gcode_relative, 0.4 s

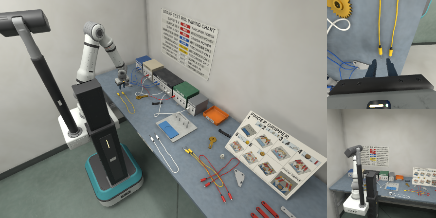R 250 -323 80, 33 2 -94, -8 100 0, 28. Base. Camera -1013 105 1015, 60 -42 -68, -56 -83 1

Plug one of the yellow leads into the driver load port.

G91 G1 X0.4 Y-0.8 Z-13.3 A-0.1 B0.1 C0.0 S27.6
